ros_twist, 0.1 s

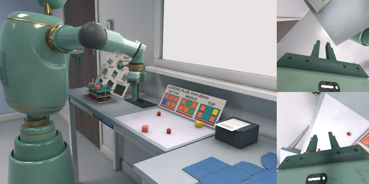R 340 -434 128, -1 1 -100, 78 63 0, 37. L 402 401 156, 1 0 -100, -77 -64 -1, 20. Base. Camera -283 -1366 441, 55 80 -25, 83 -56 0

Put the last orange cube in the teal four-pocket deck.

right_twist: {linear: {x: -0.038, y: -0.203, z: -0.044}, angular: {x: -0.01, y: -0.03, z: 0.15}}
right_gripper: {position: 0.037}
left_twist: {linear: {x: 0.000, y: 0.000, z: 0.000}, angular: {x: 0.00, y: 0.00, z: 0.00}}
left_gripper: {position: 0.020}
cmd_vel: {linear: {x: 0.000, y: 0.000}, angular: {z: 0.00}}
